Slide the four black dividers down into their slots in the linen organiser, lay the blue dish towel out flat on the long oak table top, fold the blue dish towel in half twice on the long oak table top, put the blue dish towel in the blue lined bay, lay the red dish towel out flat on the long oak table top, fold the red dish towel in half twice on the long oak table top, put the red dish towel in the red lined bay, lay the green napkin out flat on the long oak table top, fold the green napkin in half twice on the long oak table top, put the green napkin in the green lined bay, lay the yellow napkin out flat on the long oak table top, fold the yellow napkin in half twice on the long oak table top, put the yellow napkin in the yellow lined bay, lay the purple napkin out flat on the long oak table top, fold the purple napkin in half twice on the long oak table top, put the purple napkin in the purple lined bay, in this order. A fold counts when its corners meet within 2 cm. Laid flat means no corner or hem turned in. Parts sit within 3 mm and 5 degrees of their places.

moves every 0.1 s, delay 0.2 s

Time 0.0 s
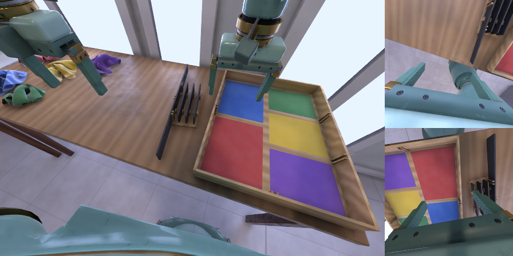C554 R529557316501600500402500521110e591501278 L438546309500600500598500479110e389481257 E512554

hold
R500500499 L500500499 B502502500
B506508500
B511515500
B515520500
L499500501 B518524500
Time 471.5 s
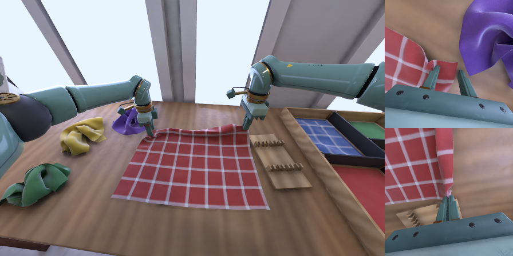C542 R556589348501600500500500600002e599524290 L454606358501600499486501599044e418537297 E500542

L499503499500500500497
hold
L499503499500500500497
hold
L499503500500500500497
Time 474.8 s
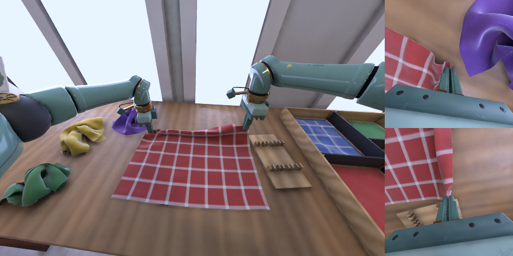C542 R556589348501600500500500600002e599524290 L454606358501600498485502599003e418537297 E500542

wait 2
R501499499 L500499499501502501500
R501499498 L500495498501503501500
R502498496500501500500 L500487496501504500500
R503496494 L499479493501506500500
R503494491500501501500 L498477489501506500500
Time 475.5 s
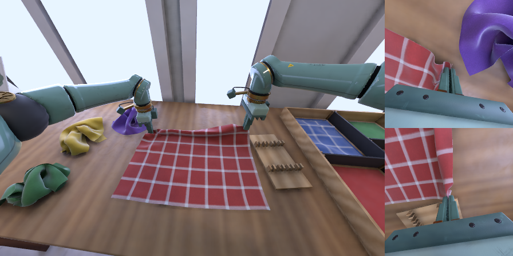C542 R556589347501600500500500600002e599524290 L454604357500600499488501599003e418537297 E500542

R502494488 L497478486500505500500
R502493487500501500500 L497479484499504500500
R502493487 L497480483499504500500
R502494487499501500500 L497480482500504500500
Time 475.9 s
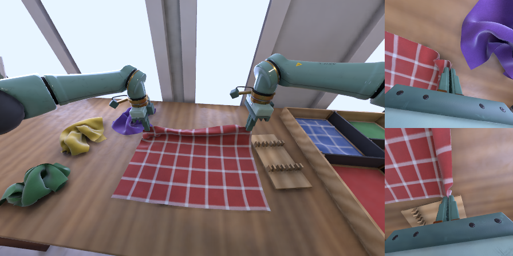C542 R558587343500600500501500600002e603523287 L453595353500600500496500600003e412531295 E500542

R502494486 L497481481500504500500
R501493482500501500500 L497483480500503500500
R500492478502501500500 L497485478501502500500
R500492476 L497488476502502500500
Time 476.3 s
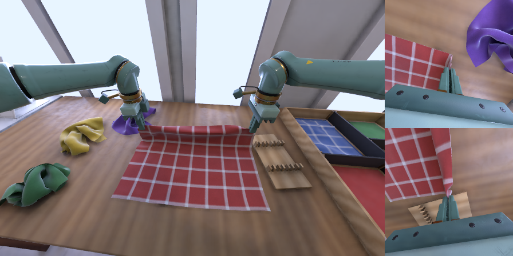C542 R558584337500600499503501600002e606521284 L452587345500600501502499600003e406525291 E500542

R500492475501500500500 L497490475
R500493475501501500500 L497491476501502499500
R500494475502501500500 L497493476502502500500
R499497475502500499500 L497496476502501500500
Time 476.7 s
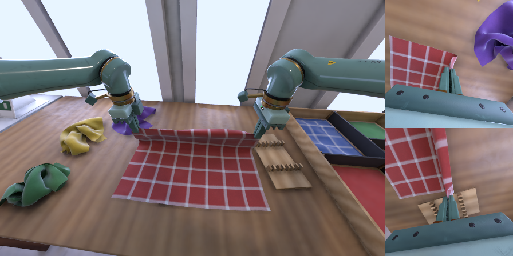C542 R558581327500600502504498600002e613520279 L451582335500600503505497600003e398521285 E500542

R499501476502500499500 L498500476502501500500
R499506477502501500500 L497505477502501500500
R499510478502501500500 L497509478502501500500
R499512478503500500500 L497512479503500500500
